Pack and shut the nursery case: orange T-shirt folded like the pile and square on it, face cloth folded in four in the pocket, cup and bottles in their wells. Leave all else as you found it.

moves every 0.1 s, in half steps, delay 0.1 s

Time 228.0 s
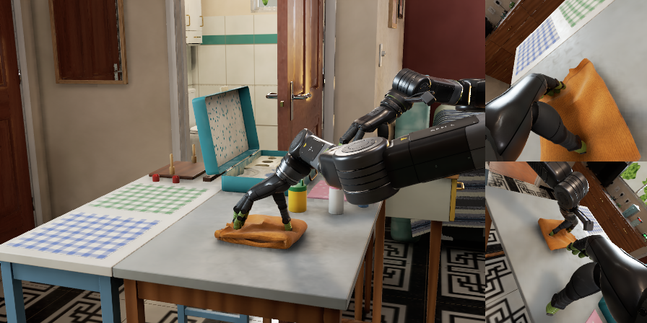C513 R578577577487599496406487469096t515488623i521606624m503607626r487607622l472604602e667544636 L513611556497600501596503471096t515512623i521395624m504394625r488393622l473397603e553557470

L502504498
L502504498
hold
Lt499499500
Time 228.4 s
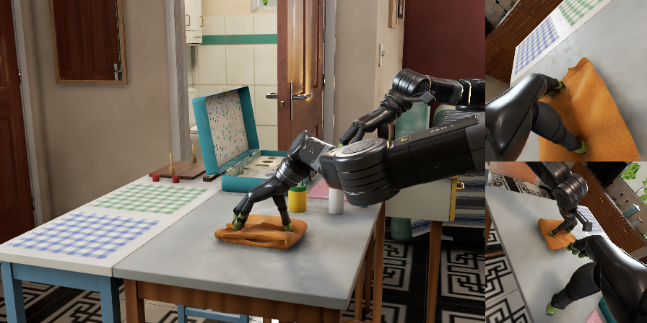C513 R578577577487599496406487469096t515488623i521606624m503607626r487607622l472604602e667544636 L513612556497600500596503471096t516513623i521395624m504394625r488393622l473397603e554558470

L502502498
hold
hold
Lt500498500
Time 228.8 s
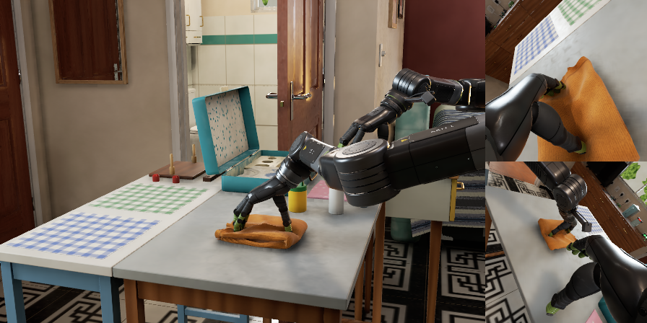C513 R578577577487599496406487469096t515488623i521606624m503607626r487607622l472604602e667544636 L513613556498600500596502471096t515512622i521395624m504394625r488393622l473397603e554558470

hold
Lt500497500
Lt500497501
Lt500497501
L500500498t500497501
L500502498500500500500
L500504498500500498500
L500504498500500496500
hold
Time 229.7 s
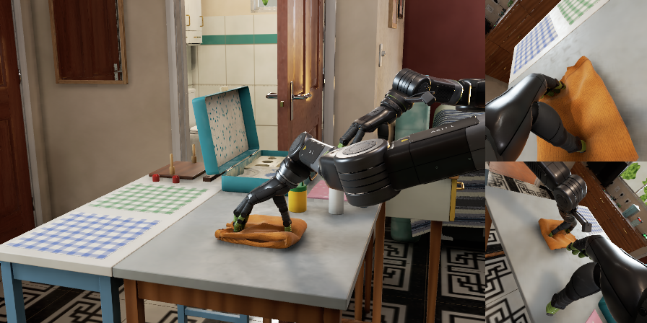C513 R578577577487599496406487469096t515488623i521606624m503607626r487607622l472604602e667544636 L513613556499600500596501471096t515511623i521395624m504394625r488393622l473397603e554558470

hold
L502502496500508502500t499497500
L504502496500518502500
L507504493500526502500
